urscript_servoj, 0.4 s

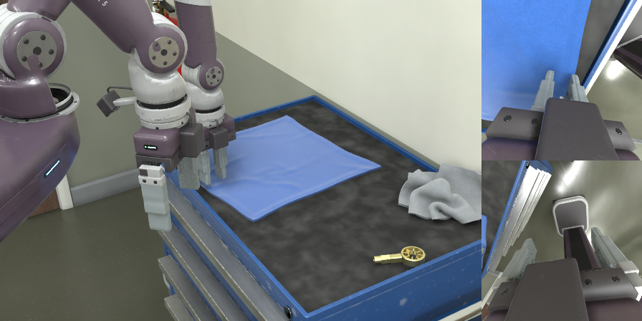R joints -42 29 2 112 0 36 42, 344 64 225, 0 0 -100, 0 -100 0, 94. L joints 54 41 34 102 1 3 -93, 246 447 30, 0 0 -100, -62 -79 0, 27. Torso joints 930. Camera 685 -619 708, -29 82 -49, 95 30 -6
servoj([-0.7251, 0.5146, 0.0433, 1.9563, 0.0007, 0.6280, 0.7245]) # right
rq_move(0) # right
servoj([0.9469, 0.7136, 0.5859, 1.7851, 0.0160, 0.0583, -1.6268]) # left
rq_move(182) # left
set_torso([0.930])

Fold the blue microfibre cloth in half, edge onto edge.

servoj([0.9488, 0.7467, 0.5918, 1.7596, 0.0157, 0.0471, -1.6291]) # left
